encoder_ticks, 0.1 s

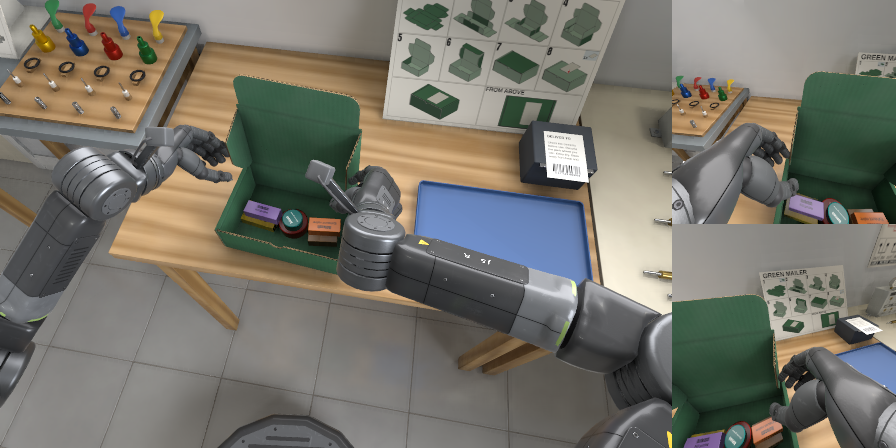R joints 94 46 -99 114 36 -70 136, 564 -146 962, 41 46 -79, 75 -66 0, 31, tips 15 24 124, 21 71 125, 4 69 125, -13 70 122, -27 71 109. L joints 53 22 -37 95 34 -72 70, 613 65 964, 16 -59 -79, -96 -26 0, 30, tips 15 -24 125, 21 -71 126, 3 -69 125, -12 -70 122, -27 -71 109. Torso joints 272. Base. Camera 213 -151 1528, 46 3 -89, 4 -100 -1
3118,2575,921,3349,2453,1256,3596,31,15,24,124,21,71,125,4,69,125,-13,70,122,-27,71,109,2651,2301,1629,3133,2432,1225,2840,30,15,-24,125,21,-71,126,3,-69,125,-12,-70,122,-27,-71,109,272,0,0,2048

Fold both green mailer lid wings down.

3121,2574,912,3360,2447,1251,3608,30,15,23,125,21,69,125,4,69,125,-13,70,122,-27,72,109,2643,2305,1629,3148,2429,1220,2847,29,15,-24,125,22,-68,126,3,-69,125,-12,-70,122,-27,-71,109,272,0,0,2048
